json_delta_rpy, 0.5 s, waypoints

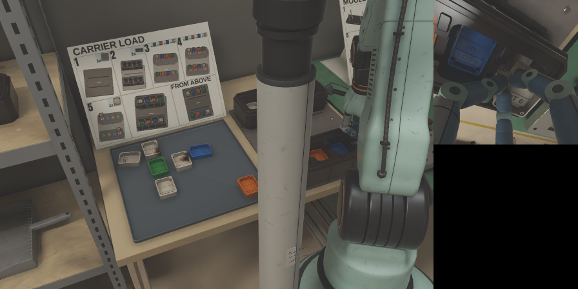R 295 -251 92, 0 -14 -99, -1 -99 14, 8, tips 0 -9 145, 14 5 147, -12 5 147. Base. Camera -282 371 744, 70 -26 -67, -37 -93 -2

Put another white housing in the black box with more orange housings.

{"arm": {"position": {"x": 1.9, "y": -0.4, "z": -23.1}, "rotation": {"roll": 0.0, "pitch": 0.1, "yaw": 0.0}, "grip": 0.00, "thumb": {"thumb_x": 0.0, "thumb_y": 10.0, "thumb_z": -5.3}, "index": {"index_x": -19.9, "index_y": -8.1, "index_z": -11.3}, "middle": {"middle_x": 19.1, "middle_y": -8.1, "middle_z": -11.1}}}
